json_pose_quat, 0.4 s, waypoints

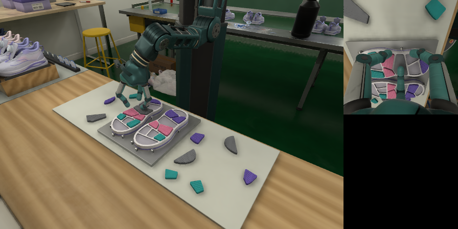R 275 -355 886, -8 -8 -99, -17 98 -6, 46, tips 0 -32 153, 28 16 153, -27 15 152. Base. Camera 934 -347 1300, -79 15 -59, 19 98 -1
{"arm": {"position": [0.275, -0.355, 0.886], "rotation": [0.045, 0.084, -0.995, 0.034], "gripper": 0.046, "thumb": [0.000, -0.032, 0.153], "index": [0.028, 0.016, 0.153], "middle": [-0.027, 0.015, 0.152]}, "base": [0.000, 0.000, 0.000]}

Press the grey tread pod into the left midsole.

{"arm": {"position": [0.274, -0.356, 0.889], "rotation": [0.047, 0.084, -0.995, 0.034], "gripper": 0.047, "index": [0.027, 0.016, 0.153], "middle": [-0.027, 0.015, 0.153]}}
